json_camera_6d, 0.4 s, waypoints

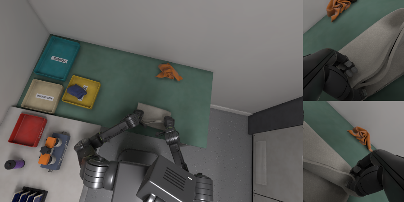R 90 139 1162, -14 16 98, 14 -97 18, 2, tips 13 34 103, 17 49 106, 4 49 105, -10 43 102, -23 44 92. L -75 120 1191, 0 47 88, -28 85 -45, 35, tips 13 -15 104, 17 -63 105, 4 -63 105, -11 -63 102, -23 -64 92. Base. Camera 1213, 11 -30 -95
{"right": {"position": [0.090, 0.139, 1.162], "rotation": [-0.980, -0.162, -0.115, 0.141, -0.974, 0.175], "gripper": 0.002, "thumb": [0.013, 0.034, 0.103], "index": [0.017, 0.049, 0.106], "middle": [0.004, 0.049, 0.105], "ring": [-0.010, 0.043, 0.102], "little": [-0.023, 0.044, 0.092]}, "left": {"position": [-0.075, 0.120, 1.191], "rotation": [0.961, 0.245, -0.129, -0.277, 0.849, -0.450], "gripper": 0.035, "thumb": [0.013, -0.015, 0.104], "index": [0.017, -0.063, 0.105], "middle": [0.004, -0.063, 0.105], "ring": [-0.011, -0.063, 0.102], "little": [-0.023, -0.064, 0.092]}, "base": [0.000, 0.000, 0.000]}

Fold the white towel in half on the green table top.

{"right": {"position": [0.090, 0.140, 1.161], "rotation": [-0.980, -0.160, -0.117, 0.138, -0.975, 0.177], "gripper": 0.000, "thumb": [0.015, 0.051, 0.096], "index": [0.017, 0.037, 0.101], "middle": [0.004, 0.042, 0.102], "ring": [-0.010, 0.043, 0.102], "little": [-0.023, 0.044, 0.092]}, "left": {"position": [-0.075, 0.120, 1.192], "rotation": [0.959, 0.249, -0.132, -0.282, 0.835, -0.473], "gripper": 0.021, "thumb": [0.013, -0.021, 0.104], "index": [0.017, -0.054, 0.106], "middle": [0.004, -0.055, 0.105], "ring": [-0.011, -0.054, 0.102], "little": [-0.023, -0.055, 0.092]}, "base": [0.000, 0.000, 0.000]}
